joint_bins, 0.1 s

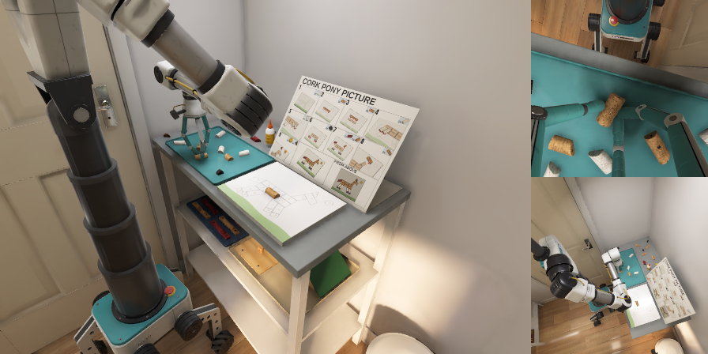R joints 38 26 -84 119 40 -96 20, 346 6 23, 0 0 -100, 38 92 0, 13, tips 0 -29 199, 4 1 199, -4 1 199. Torso joints 546. Base. Camera -179 -805 532, 61 57 -55, 68 -73 0

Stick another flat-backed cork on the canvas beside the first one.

125 139 135 137 130 126 141 16 128 128 128 129 128 128 127 128 128 128 128 128 128
